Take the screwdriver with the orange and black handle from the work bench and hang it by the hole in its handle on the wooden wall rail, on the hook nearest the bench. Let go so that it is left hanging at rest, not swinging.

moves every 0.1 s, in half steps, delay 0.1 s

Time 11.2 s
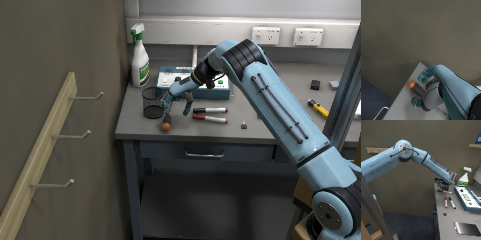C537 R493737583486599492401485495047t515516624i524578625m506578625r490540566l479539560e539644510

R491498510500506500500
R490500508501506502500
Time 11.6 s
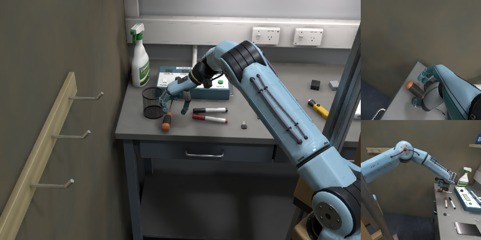C537 R491738585485599492401485498047t515516624i524578625m506578625r490540566l479539560e539646511

R491500510500508500500
R491502510503510501500
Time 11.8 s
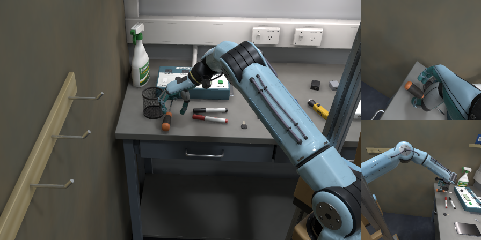C537 R490738586485599493401485501047t515516624i524578625m506578625r490540566l479539560e539646511

R492504507503510501500
R494506506501510502500e490506495
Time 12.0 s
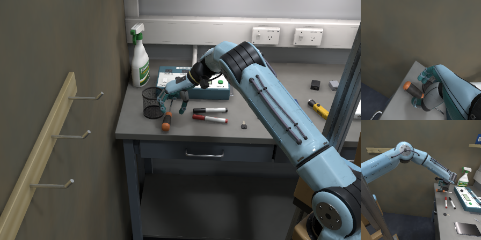C537 R489738587485599493401485503047t515516624i524578625m506578625r490540566l479539560e538646511

R495506508500510500500
R494508506500510500500
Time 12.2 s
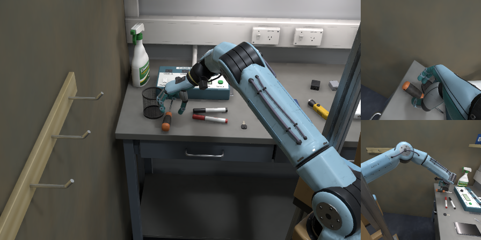C537 R489739587484599494401484506047t515516624i524578625m506578625r490540566l479539560e538646510

R494510506501508502500
R493512505501506502500
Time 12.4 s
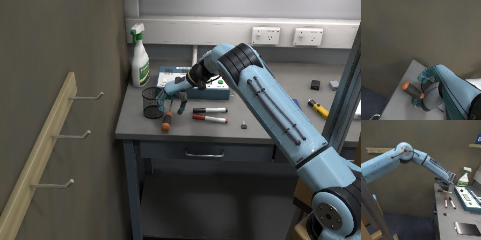C537 R488740588484599494402484508047t515516624i524578625m506578625r490540566l479539560e537647510

R495512504
R495512504500504500500
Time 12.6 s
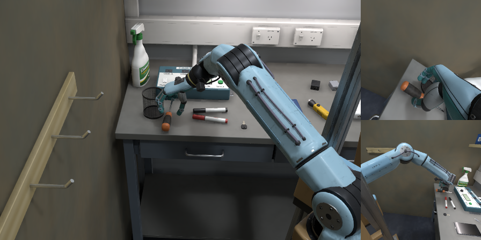C537 R487741589483598495402484510047t515516624i524578625m506578625r490540566l479539560e537648510

R497512503
R496512501
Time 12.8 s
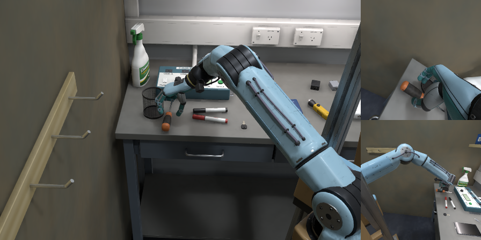C537 R487742589483598495402484511047t515516624i524578625m506578625r490540566l479539560e536649511

R498510501
R497510499
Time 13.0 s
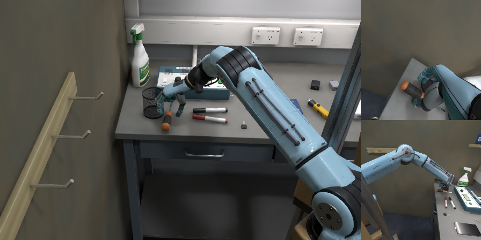C537 R486743589483598495402484511047t515516624i524578625m506578625r490540566l479539560e536650511

R499512498
R499512498
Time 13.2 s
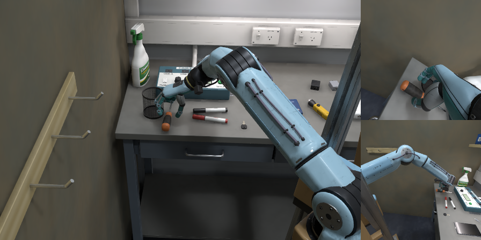C537 R486744589484598495402484511047t515516624i524578625m506578625r490540566l479539560e536650511

R499512498
R500512500
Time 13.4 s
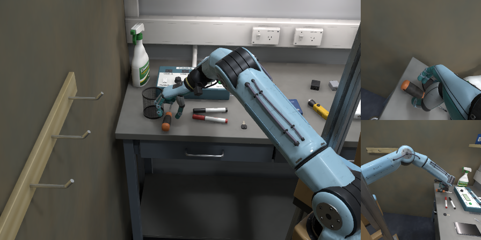C537 R486745589484599495402484511047t515516624i524578625m506578625r490540566l479539560e536651511

R498512501
R498512501
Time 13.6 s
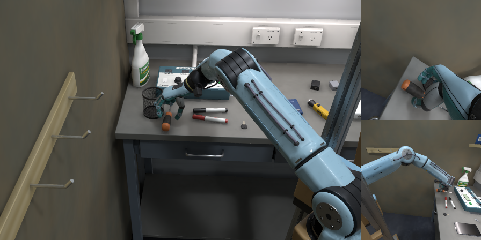C537 R486746589484599495402484511047t515516624i524578625m506578625r490540566l479539560e536652512

R497512499
R497512499
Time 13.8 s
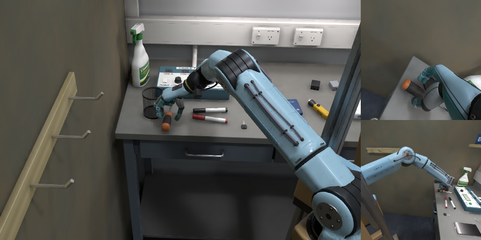C537 R485748589484599495402484511047t515516624i524578625m506578625r490540566l479539560e536653512

R499514498
R500514500
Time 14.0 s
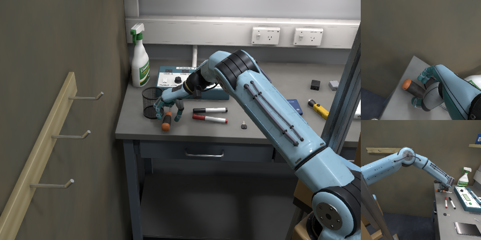C537 R485749589484599495402484511047t515516624i524578625m506578625r490540566l479539560e535653512

R500514500
R500514500
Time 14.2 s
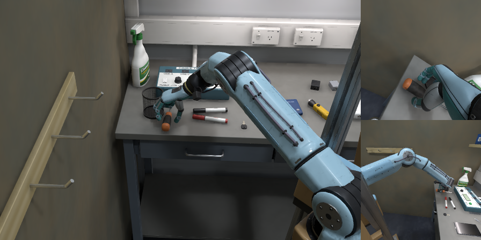C537 R485750589484599495402484511047t515516624i524578625m506578625r490540566l479539560e535654512

R499510498
hold
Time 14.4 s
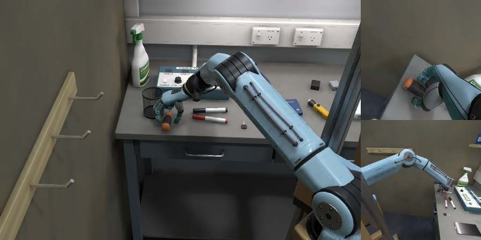C537 R485751589484599495402484511047t515516624i524578625m506578625r490540566l479539560e535655513

hold
R502500499
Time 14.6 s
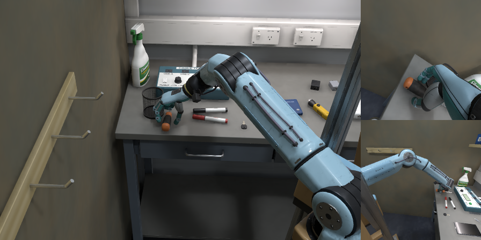C537 R485752589484598495402484511047t515516624i524578625m506578625r490540566l479539560e535655513

hold
hold
hold
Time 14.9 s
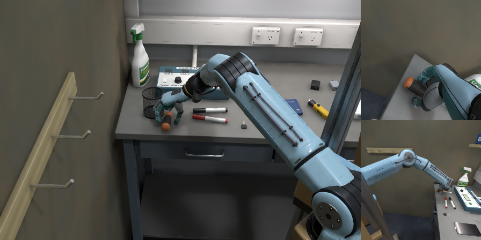C537 R485752589484598495402484511047t515516624i524578625m506578625r490540566l479539560e535656513

Rt500503500i500497500m500497500
R501500497t500505500i500495500m500495500
R499502498
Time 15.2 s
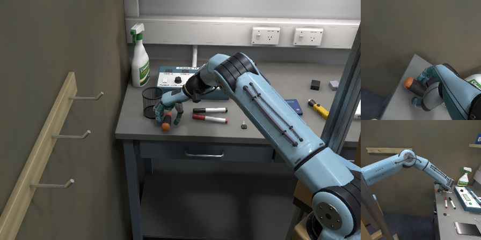C537 R485752589483598495402484511044t515517625i524577625m506576625r490540566l479539560e535656513

Rt500504500i500496500m500495500
Rt500504500i500496500m501495500
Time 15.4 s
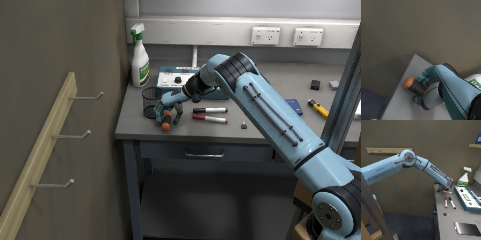C537 R484753589484599495402484511038t515520625i524573625m506573625r490540566l479539560e535656513

Rt500504500i500496500m501495500
Rt500504500i500496500m500495500
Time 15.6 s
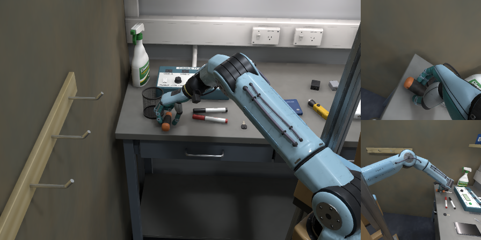C537 R484753589484599495402484511033t515522625i524571625m506570625r490540566l479539560e535656513

Rt500505500i500496500m500495500
Rt500505500i500496500m500495500
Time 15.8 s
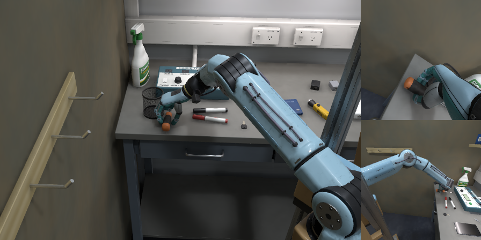C537 R484753589483598495402484511028t515524625i524569625m506567625r490540566l479539560e535656513

Rt499500500i500496501m500500499
Rt500507498i500498499m500496498r500500499
